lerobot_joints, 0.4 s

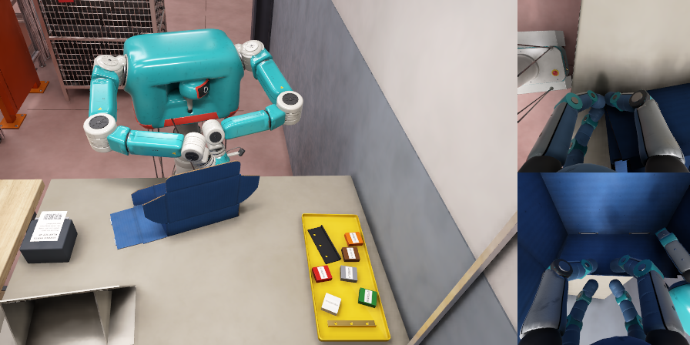R joints 82 29 -69 80 93 -64 -72, 509 32 90, 5 48 -88, -73 62 29, 25, tips 0 -19 123, 19 0 123, 0 19 123, -19 0 123. L joints 81 26 -78 101 -108 91 134, 414 44 15, 16 10 -98, 72 66 19, 4, tips 0 11 121, 6 0 120, 0 -7 120, -15 0 121. Torso joints 431. Base. Camera 1394 -240 1061, -66 29 -70, 34 94 7
{"right_j1.pos": 82.0, "right_j2.pos": 28.9, "right_j3.pos": -69.0, "right_j4.pos": 80.1, "right_j5.pos": 93.3, "right_j6.pos": -63.8, "right_j7.pos": -72.1, "right_grip.pos": 20, "right_thumb_x.pos": 0.0, "right_thumb_y.pos": -19.4, "right_thumb_z.pos": 123.2, "right_index_x.pos": 19.4, "right_index_y.pos": 0.0, "right_index_z.pos": 123.1, "right_middle_x.pos": 0.0, "right_middle_y.pos": 19.0, "right_middle_z.pos": 123.1, "right_ring_x.pos": -19.0, "right_ring_y.pos": 0.0, "right_ring_z.pos": 123.2, "left_j1.pos": 80.7, "left_j2.pos": 25.7, "left_j3.pos": -78.4, "left_j4.pos": 101.0, "left_j5.pos": -108.4, "left_j6.pos": 90.7, "left_j7.pos": 133.7, "left_grip.pos": 3, "left_thumb_x.pos": 0.0, "left_thumb_y.pos": 10.5, "left_thumb_z.pos": 121.2, "left_index_x.pos": 6.2, "left_index_y.pos": 0.0, "left_index_z.pos": 119.8, "left_middle_x.pos": 0.0, "left_middle_y.pos": -6.8, "left_middle_z.pos": 119.9, "left_ring_x.pos": -14.7, "left_ring_y.pos": 0.0, "left_ring_z.pos": 121.4, "t1.pos": 430.7, "forward.pos": 0.0, "left.pos": 0.0, "turn_left.pos": 0.0}

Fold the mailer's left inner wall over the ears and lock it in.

{"right_j1.pos": 82.0, "right_j2.pos": 28.2, "right_j3.pos": -68.6, "right_j4.pos": 77.9, "right_j5.pos": 95.5, "right_j6.pos": -65.8, "right_j7.pos": -75.3, "right_grip.pos": 24, "right_thumb_x.pos": 0.0, "right_thumb_y.pos": -22.1, "right_thumb_z.pos": 123.2, "right_index_x.pos": 21.2, "right_index_y.pos": 0.0, "right_index_z.pos": 122.9, "right_middle_x.pos": 0.0, "right_middle_y.pos": 21.4, "right_middle_z.pos": 123.0, "right_ring_x.pos": -21.6, "right_ring_y.pos": 0.0, "right_ring_z.pos": 123.0, "left_j1.pos": 80.4, "left_j2.pos": 25.6, "left_j3.pos": -78.7, "left_j4.pos": 100.6, "left_j5.pos": -108.5, "left_j6.pos": 90.6, "left_j7.pos": 133.5, "left_grip.pos": 0, "left_thumb_x.pos": 1.0, "left_thumb_y.pos": 4.0, "left_thumb_z.pos": 117.6, "left_index_x.pos": -1.4, "left_index_y.pos": 0.0, "left_index_z.pos": 115.5, "left_middle_x.pos": 0.0, "left_middle_y.pos": 0.8, "left_middle_z.pos": 115.3, "left_ring_x.pos": -5.7, "left_ring_y.pos": 4.0, "left_ring_z.pos": 117.3, "t1.pos": 430.5, "forward.pos": 0.0, "left.pos": 0.0, "turn_left.pos": 0.0}
